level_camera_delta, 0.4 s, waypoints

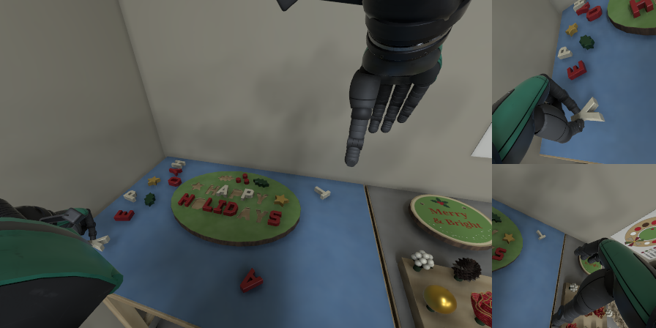R 157 141 271, 0 100 0, 55 0 84, 96, tips 15 -12 123, 21 106 124, 4 106 125, -13 107 122, -28 104 102. L -436 458 356, 0 100 -1, 11 -1 -99, 0, tips 15 -34 124, 17 -55 125, 6 -44 68, -10 -40 60, -21 -40 54. Base. Head 33 29. Camera 522, -2 55 84, 100 4 0

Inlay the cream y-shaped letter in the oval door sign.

R500500500 L608485542501469499499t502487496i501511495m500500496r500499498l500499498 B500500500
